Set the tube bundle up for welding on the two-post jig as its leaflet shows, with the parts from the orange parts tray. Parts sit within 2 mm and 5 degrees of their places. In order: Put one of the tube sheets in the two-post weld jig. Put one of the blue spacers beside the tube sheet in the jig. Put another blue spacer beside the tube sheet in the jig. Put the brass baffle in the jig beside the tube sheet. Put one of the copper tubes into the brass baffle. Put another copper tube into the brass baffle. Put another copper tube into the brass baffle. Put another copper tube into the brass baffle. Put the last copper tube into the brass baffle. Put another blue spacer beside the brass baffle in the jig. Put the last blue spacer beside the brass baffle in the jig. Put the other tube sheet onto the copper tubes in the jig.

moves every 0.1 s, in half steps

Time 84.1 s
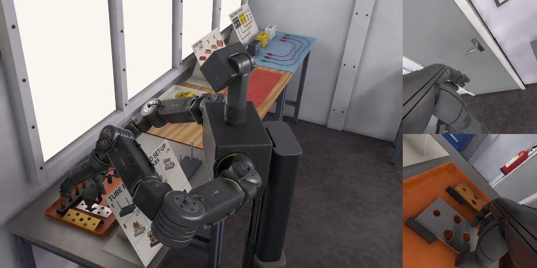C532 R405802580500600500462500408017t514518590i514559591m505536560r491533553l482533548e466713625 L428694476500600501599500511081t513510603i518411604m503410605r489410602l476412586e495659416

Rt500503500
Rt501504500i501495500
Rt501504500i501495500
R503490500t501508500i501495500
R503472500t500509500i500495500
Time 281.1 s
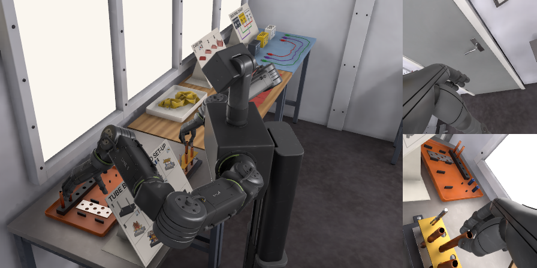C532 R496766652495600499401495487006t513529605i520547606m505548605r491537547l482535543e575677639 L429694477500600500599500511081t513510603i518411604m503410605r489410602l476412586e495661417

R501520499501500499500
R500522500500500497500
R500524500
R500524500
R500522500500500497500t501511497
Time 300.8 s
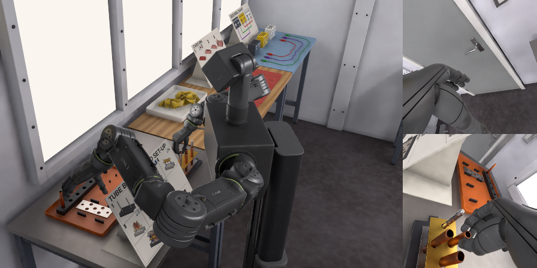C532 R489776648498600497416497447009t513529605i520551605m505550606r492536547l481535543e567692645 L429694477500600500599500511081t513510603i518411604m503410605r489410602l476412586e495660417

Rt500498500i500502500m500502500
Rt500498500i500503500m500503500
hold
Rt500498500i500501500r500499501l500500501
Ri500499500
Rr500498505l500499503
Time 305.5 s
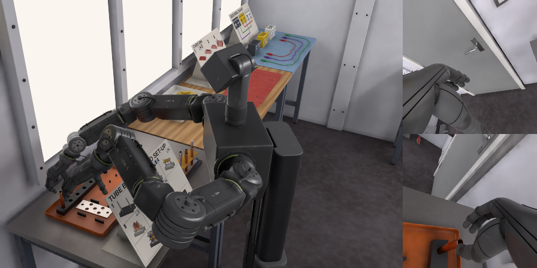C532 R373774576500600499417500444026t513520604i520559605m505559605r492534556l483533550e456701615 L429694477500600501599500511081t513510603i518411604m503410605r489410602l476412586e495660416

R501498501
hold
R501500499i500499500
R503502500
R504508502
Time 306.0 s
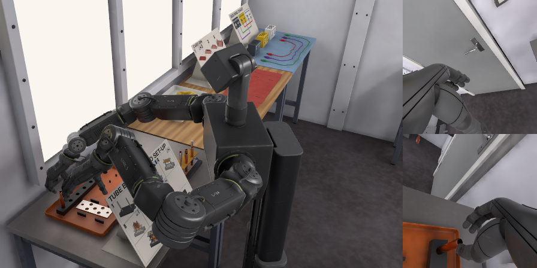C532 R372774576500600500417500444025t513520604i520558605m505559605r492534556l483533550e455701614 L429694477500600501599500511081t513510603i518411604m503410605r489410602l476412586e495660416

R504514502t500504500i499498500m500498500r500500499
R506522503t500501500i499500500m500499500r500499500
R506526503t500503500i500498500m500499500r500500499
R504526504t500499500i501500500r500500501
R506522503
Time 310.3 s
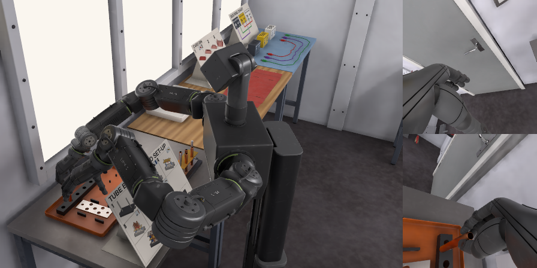C532 R383767578499600500416499446007t513528604i520546605m505548605r492536548l482535543e460693625 L429694477500600501599500511081t513510603i518411604m503410605r489410602l476412586e495660416

R603468562499506499500
R594476585
R585484596500504497500e581482580
R578488603
R576490607500504497500
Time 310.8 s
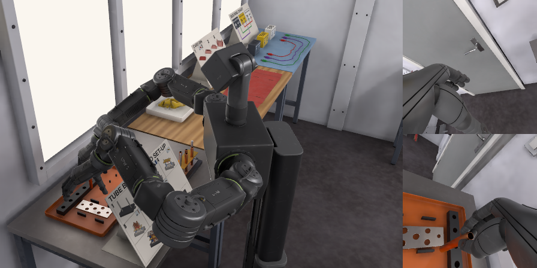C532 R400763595499600500414499448006t513528604i520546605m505548605r492536548l482535543e475687642 L429694477500600501599500511081t513510603i518411604m503410605r489410602l476412586e495660416

R575490608
R575492608
R575492605500502500500
R576492604500504500500
R581492600500508500500
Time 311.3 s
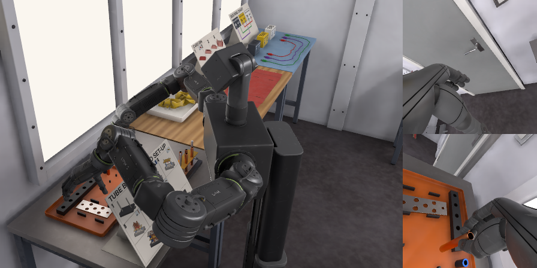C532 R415762617499600500413499450006t513528604i520546605m505548605r492536548l482535543e495687654 L429694477500600501599500511081t513510603i518411604m503410605r489410602l476412586e495660416

R584490597501512499500
R589488592501518499500t500508498r499501499
R592488586500522500500
R595490583499526499500e620506510
R598490580499526499500
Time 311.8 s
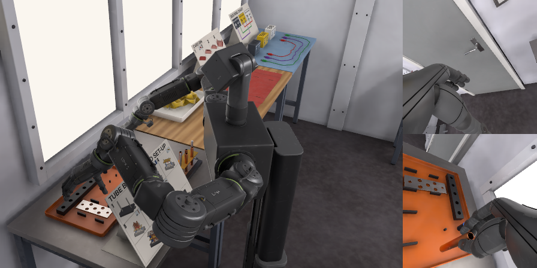C532 R431760633499600500408499461006t513528604i520546605m505548605r491536547l482535543e518687659 L429694477500600501599500511081t513510603i518411604m503410605r489410602l476412586e495660417

R601490578499526499500
R604490575501526499500
R606492571501528499500m500497499e617502481
R609496568501528499500
R609498568500530500500
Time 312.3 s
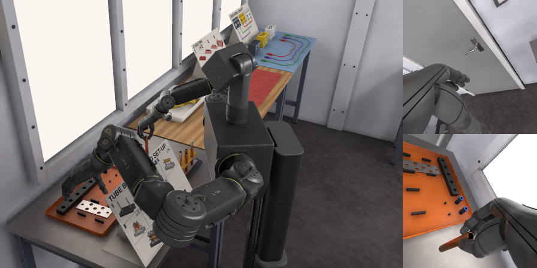C532 R453759650500600500402500481006t513528604i520546605m505549605r491536547l482535543e543688657 L429694477500600500599500511081t513510603i518411604m503410605r489410602l476412586e495660417

R609500568500530500500
R609500568500532500500e599494459
R610502564499532499500
R616504550500534500500
R621506532500534500500e586472446 Le500502500
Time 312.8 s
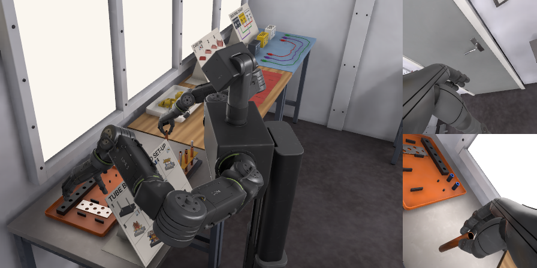C532 R475759662499600500400499503006t513528604i520546605m505549605r491536547l482535543e563686648 L429694477500600500599500511081t513510603i518411604m503410605r489410602l476412586e495660417

R622512506500530503500e578446446
R619514486501522504500e559428449
R597514477501514507500e542432460
R568510479
R537506487500504503500t499506498
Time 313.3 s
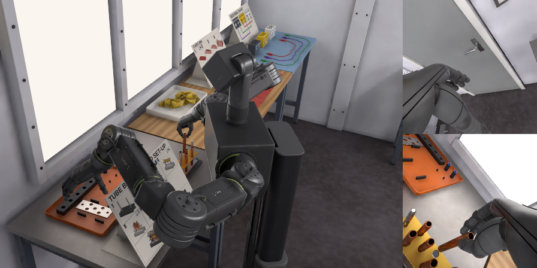C532 R494762660496600501401496516006t513528604i520546605m505549605r491536547l482535543e575676639 L429694477500600501599500511081t513510603i518411604m503410605r489410602l476412586e495660417

Rt499504499i500497499m501498499r500499501l500500501
R506500497500502500500l500499501
hold
Rr500500501l501499501
Rt500506498m500496499
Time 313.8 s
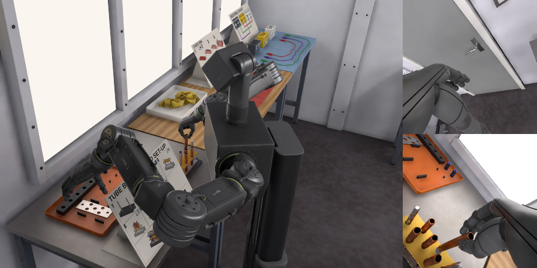C532 R495762660496600501402496517007t512528604i520545605m506549605r491535548l482534544e576674638 L429694477500600500599500511081t513510603i518411604m503410605r489410602l476412586e495660417

hold
R503500500e494494503
R506502500
R506504500t501506498i499497499e490488507
R507506499e490488507
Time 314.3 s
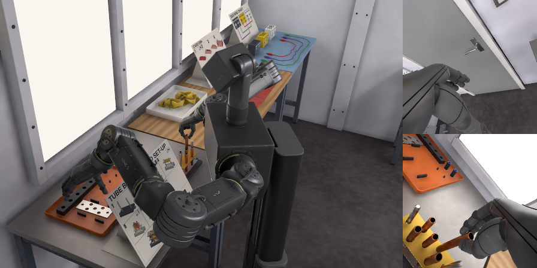C532 R496763660496600501402496517006t512528604i520545605m506549606r491536549l482534544e575674638 L429694477500600500599500511081t513510603i518411604m503410605r489410602l476412586e495660417

hold
hold
R503500500
Rt502506499m499496498
hold
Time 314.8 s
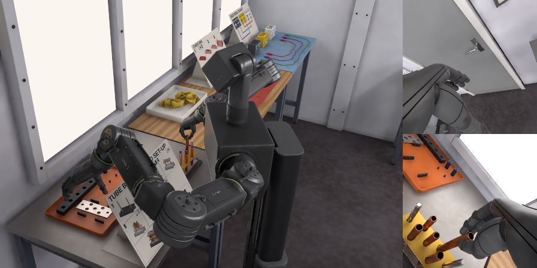C532 R496764660496600501401496517006t512528604i520545605m505549606r491536549l482534544e574672639 L429694477500600500599500511081t513510603i518411604m503410605r489410602l476412586e495660417

hold
hold
hold
hold
R500500497
hold
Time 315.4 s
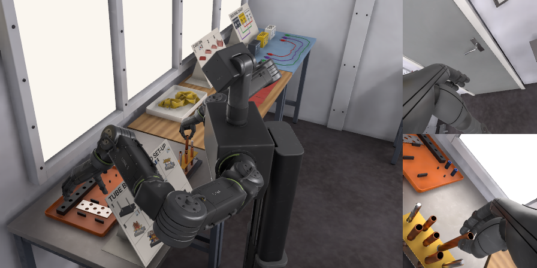C532 R496764660496600501402496517006t513528604i520545605m505549605r491536549l482534544e574672639 L429694477500600500599500511081t513510603i518411604m503410605r489410602l476412586e495660417

hold
hold
hold
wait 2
R503502500
R503506500
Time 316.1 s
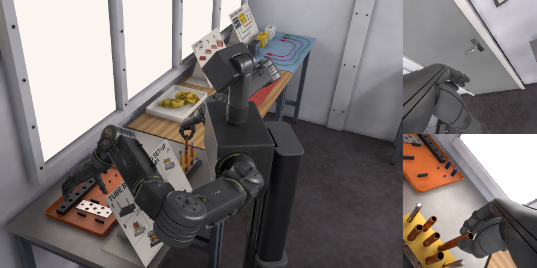C532 R496764660496600501401496517006t513528604i520545605m505549605r491536549l482534544e573672639 L429694477500600500599500511081t513510603i518411604m503410605r489410602l476412586e495660417

R501508499e493500507
R500510500
R501510499
R501512499e487498510
R502516496501500499500
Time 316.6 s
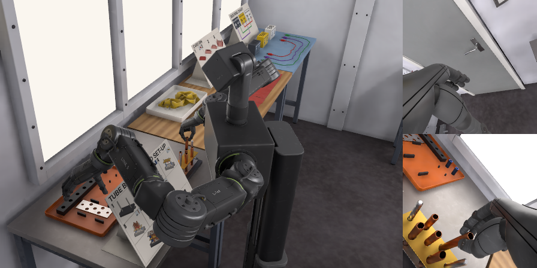C532 R496766660496600501402496517006t513528604i520545605m505549605r491536549l482534544e572673641 L429694477500600500599500511081t513510603i518411604m503410605r489410602l476412586e495660417

R500520497t500507498i499496499e491510508
R500522497503500497500t500508498e504526502
R500524497t500509497i499495498m500496498r500500499l500501499
R500524497504500499500m500495498
R500524497r500501498
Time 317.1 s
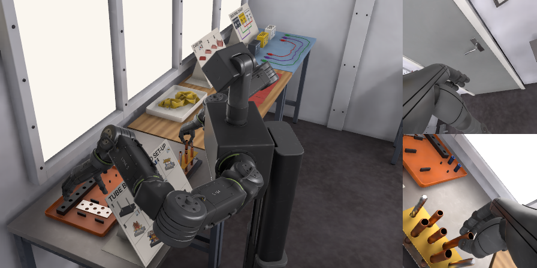C532 R496771660497600502401497517006t513528604i520544605m505549605r491536548l482535544e572678641 L429694477500600500599500511081t513510603i518411604m503410605r489410602l476412586e495660417

R500518497t500506499i499497500m500496499r500500499e506528497
R502512496501500499500
R500506497i499497499r500500501l500500501
Rt501507498r500500501
hold
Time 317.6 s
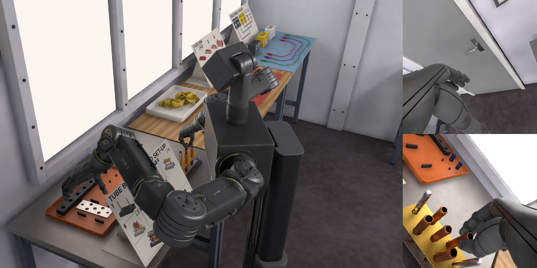C532 R496774660497600503401497517006t512527605i520544605m505549606r491536548l482535544e573682641 L429694477500600500599500511081t513510603i518411604m503410605r489410602l476412586e495660417

hold
R501500499
R501502499
R501506499
R501508499500500497500
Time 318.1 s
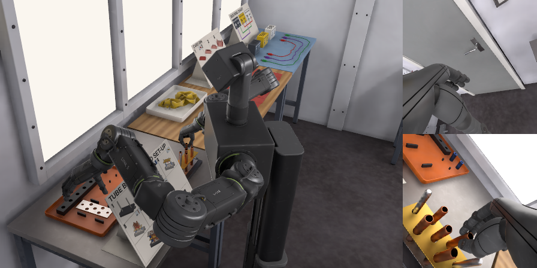C532 R495774660498600503401497517006t513528605i520544605m505549606r491536548l482535544e573682641 L429694477500600500599500511081t513510603i518411604m503410605r489410602l476412586e495660417

R501510499
R501510499
R501508499e496504504
hold
hold
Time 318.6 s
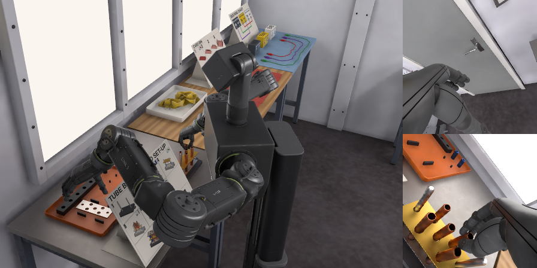C532 R495776660499600503401498517006t513528605i520544605m505549606r491536548l482535544e573684641 L429694477500600500599500511081t513510603i518411604m503410605r489410602l476412586e495660417

R501500499
hold
hold
Rt500503499i499498499m500498499
Rt499500500i500499500m500499500
Rt500499500i500501500m500501500
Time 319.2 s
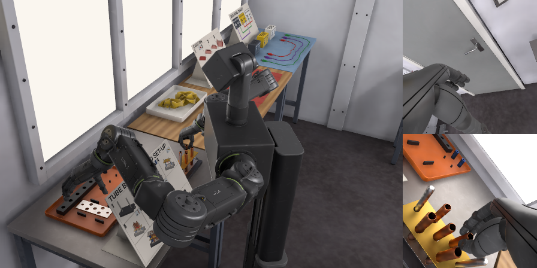C532 R495777660499600503401498517007t513527605i520545605m505549606r491536548l482535544e573684641 L429694477500600500599500511081t513510603i518411604m503410605r489410602l476412586e495660417

Rt500499500i500502500m500502500
Rt500498500i500503500m500503500
Rt500498500i500503500m500503500
hold
Rt500501500i500505500r500498502l500500501
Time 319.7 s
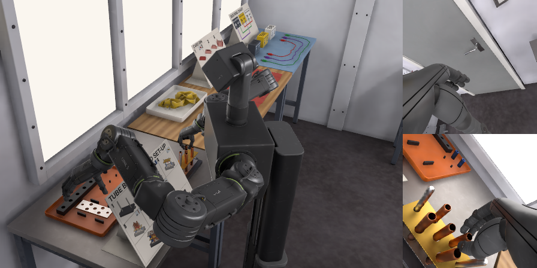C532 R495776660499600503401498517013t512525605i520548605m505553606r491536548l482535544e573684641 L429694477500600500599500511081t513510603i518411604m503410605r489410602l476412586e495660417

Ri500504500m500500499
Rr500499502
Rr500500503l500500501
Rl501498503
Rr500500504l500499503
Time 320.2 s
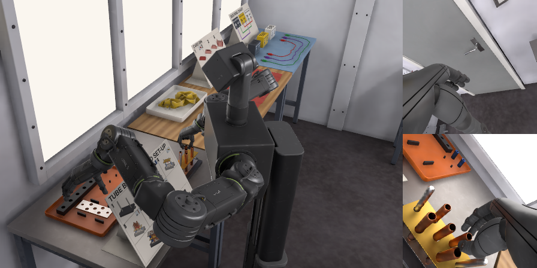C532 R495776660499600503401498517014t512526605i520552605m505552605r492534552l481535545e573684641 L429694477500600500599500511081t513510603i518411604m503410605r489410602l476412586e495660417

Rr500500502
R501496499t500501500r500500502l500500501
R501476499l501499502
R496454501r500500501
R474436508499498499500
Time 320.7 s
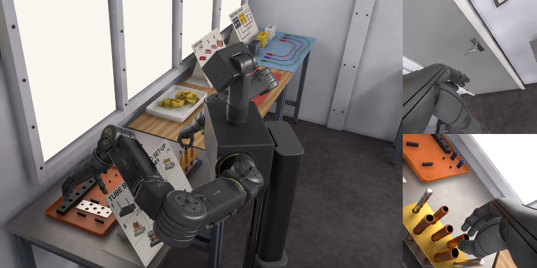C532 R495774660499600503401498517013t512527605i520552605m505552605r492534555l482533549e573681641 L429694477500600500599500511081t513510603i518411604m503410605r489410602l476412586e495660417

R444432514497496500500t500497500i500503500m500502500
R410448516496494498500m500503500
R382470515494492500500t500498500m500502500
R367492508496486498500t500496500i500504500m500504500
R361502496497480500500t500498500i500502500m500502500e390530555
